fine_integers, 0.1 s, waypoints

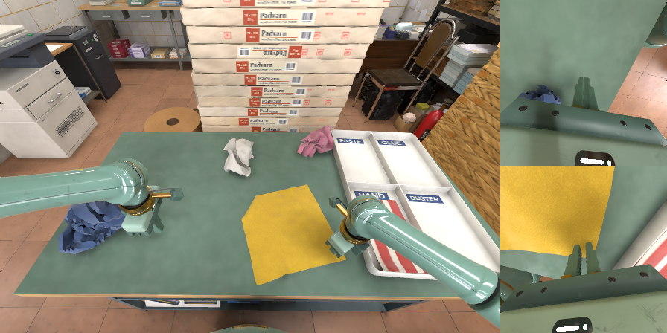R 343 -254 850, 4 2 -100, 55 -84 1, 10. L 368 251 932, 0 0 -100, -100 1 0, 0. Base. Head 0 48. Camera 119 0 1457, 67 0 -74, 0 -100 0
34300,-25397,84983,-30067,-8945,-706,1001,36787,25125,93203,22101,-22308,21,0,0,0,0,10,8364

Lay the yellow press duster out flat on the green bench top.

35328,-23929,86639,-30236,-8502,-44,3080,36780,25144,93155,21978,-22394,12,0,-10,16,0,-118,8349
